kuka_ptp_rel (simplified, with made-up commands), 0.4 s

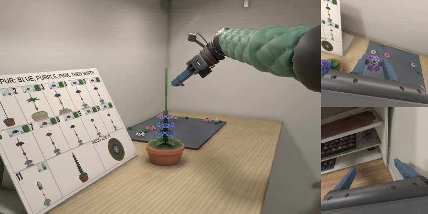R joints -35 -1 0 143 1 -50 -1, 454 -242 564, 84 0 -54, 0 -100 0, 110. L joints 97 44 -89 102 48 -75 -108, 938 213 978, 76 11 -64, 14 -99 0, 45. Torso joints 479. Base. Camera 493 1173 1082, 46 -87 -18, -88 -47 1

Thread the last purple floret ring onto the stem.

R: PTP_REL {A1 0.03, A2 0.02, A3 0.03, A4 -0.05, A5 0.05, A6 0.00, A7 0.01}
L: PTP_REL {A1 2.40, A2 6.53, A3 1.60, A4 7.03, A5 1.68, A6 -7.19, A7 3.00}
L: GRIP(41.1)
